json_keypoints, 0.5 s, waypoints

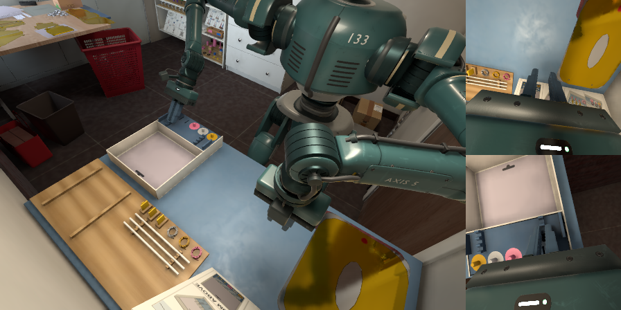R 322 -380 843, 57 0 -82, -1 -100 -1, 9. L 488 123 964, -9 1 -100, -1 100 1, 22. Base. Camera 728 145 1371, -57 -36 -74, -60 80 8
{"right": {"points": [253.5, -381.1, 941.2, 322.2, -365.9, 842.9, 322.0, -395.0, 842.6]}, "left": {"points": [498.4, 122.2, 1083.2, 487.6, 144.4, 963.9, 487.9, 102.0, 963.5]}, "base": [0.0, 0.0, 0.000]}

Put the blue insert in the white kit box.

{"right": {"points": [253.3, -380.3, 925.0, 322.0, -369.7, 826.7, 321.9, -389.7, 826.5]}, "left": {"points": [498.3, 122.2, 1083.3, 487.5, 144.4, 964.0, 487.8, 102.0, 963.6]}, "base": [0.1, -0.3, 0.000]}
